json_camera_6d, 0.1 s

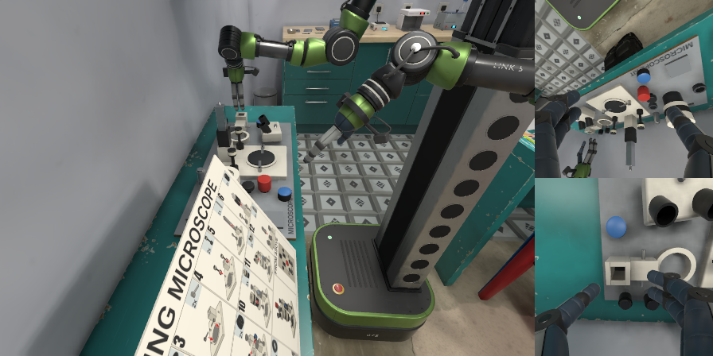R -108 -297 994, 5 77 64, 5 64 -77, 59, tips 0 -39 146, 12 37 146, -12 38 147. L 138 -76 605, -35 48 81, -68 46 -57, 109, tips 0 64 146, 12 -63 147, -12 -62 147. Base. Camera 1279, -2 -79 -62
{"right": {"position": [-0.108, -0.297, 0.994], "rotation": [0.997, -0.071, 0.006, 0.050, 0.636, -0.770], "gripper": 0.059, "thumb": [0.000, -0.039, 0.146], "index": [0.012, 0.037, 0.146], "middle": [-0.012, 0.038, 0.147]}, "left": {"position": [0.138, -0.076, 0.605], "rotation": [0.644, 0.746, -0.166, -0.682, 0.463, -0.566], "gripper": 0.109, "thumb": [0.000, 0.064, 0.146], "index": [0.012, -0.063, 0.147], "middle": [-0.012, -0.062, 0.147]}, "base": [0.000, 0.000, 0.000]}

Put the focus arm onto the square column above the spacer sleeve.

{"right": {"position": [-0.106, -0.294, 1.008], "rotation": [0.999, -0.005, -0.033, -0.023, 0.623, -0.782], "gripper": 0.060, "thumb": [0.000, -0.039, 0.146], "index": [0.012, 0.038, 0.147], "middle": [-0.012, 0.037, 0.147]}, "left": {"position": [0.137, -0.076, 0.605], "rotation": [0.645, 0.746, -0.166, -0.682, 0.463, -0.566], "gripper": 0.109, "thumb": [0.000, 0.064, 0.145], "index": [0.012, -0.063, 0.147], "middle": [-0.012, -0.063, 0.147]}, "base": [0.000, 0.000, 0.000]}
